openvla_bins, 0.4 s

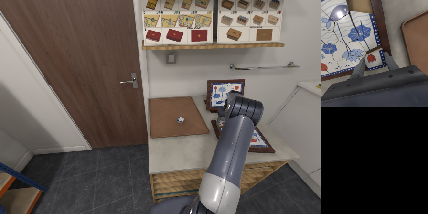R 444 111 844, 1 78 63, -100 -3 4, 56. Base. Camera 1492, 0 -77 -63

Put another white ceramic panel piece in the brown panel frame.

127 130 129 128 128 128 106 128 128 128
